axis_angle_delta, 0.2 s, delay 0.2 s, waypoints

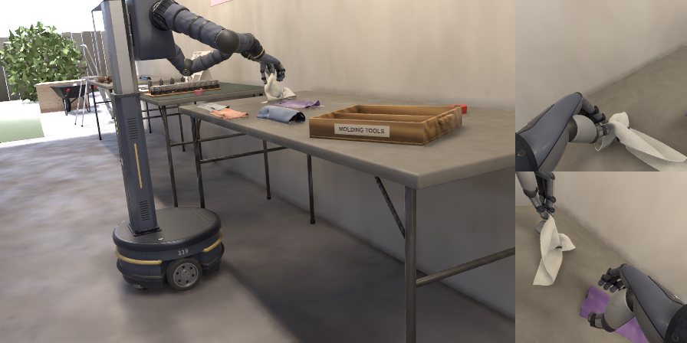R 530 -213 919, 10 7 -99, 99 5 10, 53, tips 15 13 124, 21 81 125, 4 81 125, -13 82 122, -27 83 110. L 642 21 931, 15 -36 -92, -97 12 -21, 0, tips 15 -40 126, 21 -54 126, 3 -50 127, -13 -47 122, -27 -49 109. Base. Camera -506 -2321 1086, 39 89 -25, 90 -42 -8

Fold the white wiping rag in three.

right position: 0.0 0.9 -0.2; gripper: 5.3; thumb: 0.0 -0.1 0.0; index: 0.0 -0.1 0.0; middle: 0.0 0.1 0.0; ring: 0.0 -0.1 0.0; little: 0.0 0.0 0.0
left position: 0.2 -0.1 0.0; rotation: 0.00 0.01 -1.00 1.5; thumb: 0.2 -2.2 -0.9; index: -0.1 1.3 -0.5; middle: 0.1 0.7 -0.4; ring: 0.0 -0.1 0.0; little: 0.0 -0.1 0.0
base: 0.0 0.0 0.0
